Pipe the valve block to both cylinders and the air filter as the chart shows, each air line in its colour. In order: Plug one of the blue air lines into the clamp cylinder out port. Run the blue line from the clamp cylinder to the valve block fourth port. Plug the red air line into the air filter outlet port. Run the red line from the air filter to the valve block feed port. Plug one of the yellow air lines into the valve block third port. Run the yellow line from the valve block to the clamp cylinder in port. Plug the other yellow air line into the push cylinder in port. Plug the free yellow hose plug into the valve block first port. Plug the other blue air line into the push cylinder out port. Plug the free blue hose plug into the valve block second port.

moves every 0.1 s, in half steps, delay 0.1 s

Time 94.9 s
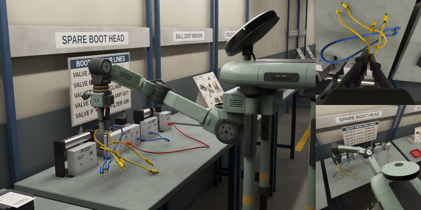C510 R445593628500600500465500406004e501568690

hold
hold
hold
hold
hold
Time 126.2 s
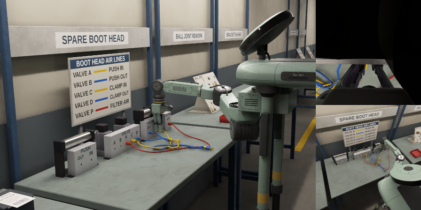C510 R501634786499600501546500589013e585583752

R500500498
hold
R500500498500500500514
hold
hold
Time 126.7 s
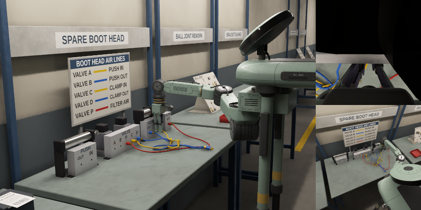C510 R501634786499600501546500589020e585583752

hold
hold
hold
R500472500
R500444498500498500505
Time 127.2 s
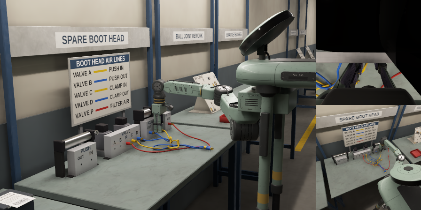C510 R501633786499600501546500589027e585583751

R504424480500496500500e501460488
R509428459500494500500e514456488
R517456426500488500500e533470494
R523486394498482500500e551484498
R526504382498480498500e551490498
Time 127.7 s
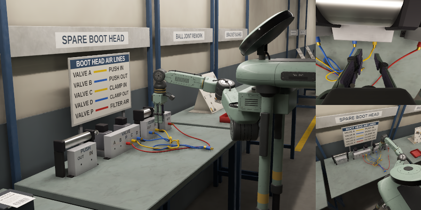C510 R504618773499600501540500592032e591574749

R526506380498480498500e543492497
R524506382498482500500e533492496
R525504378498482500500e527492495
R526504380496480498500e517494496
R526506380496480498500e508494497
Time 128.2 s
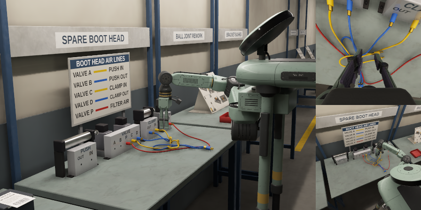C510 R510619741499600501522499597032e600571748

R524510386498482498500e502494498
R523516396498482500500e496496500
R515528423496486500500e494506503
R508538451496492500500
R503530476
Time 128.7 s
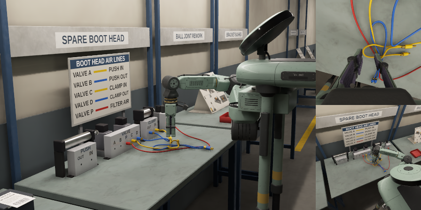C510 R516625714500600500507500600032e600571748

R501510492
hold
hold
R504522498500500500497
R510544497500500500496
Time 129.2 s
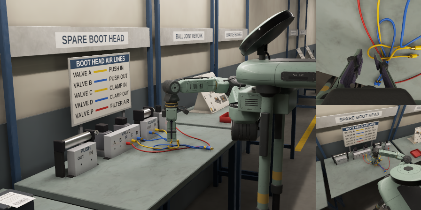C510 R516627713500600500507500600032e600573748

R510552497
R506546499e503514504
R502536498
R500524500
R500512500
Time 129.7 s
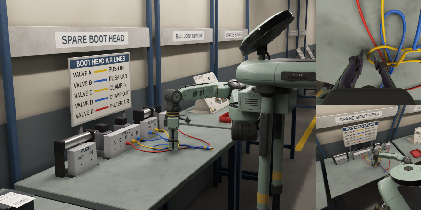C510 R518639712500600500507500600028e600577750

R500504500
hold
R500500500500500500472
hold
hold
hold
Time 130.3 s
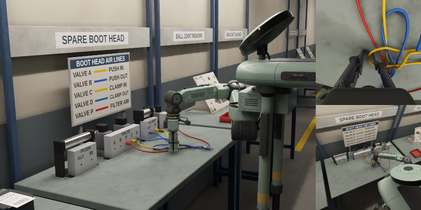C510 R518640712500600500506500600019e600577750

hold
hold
hold
hold
hold
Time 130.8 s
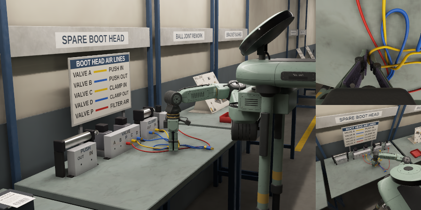C510 R518640712500600500506500600005e600577750

hold
hold
hold
hold
R502494486500494500500
R503488472500490500500
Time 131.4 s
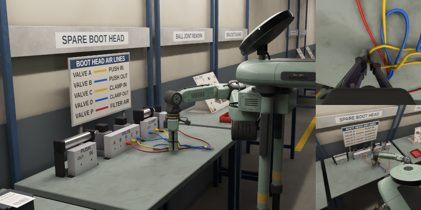C510 R518639711500600500505500600004e600577750

R504484466500488500500
R506484468500488498500
R506486468500488498500
R504486468498488500500
R504486468498488500500e490488497
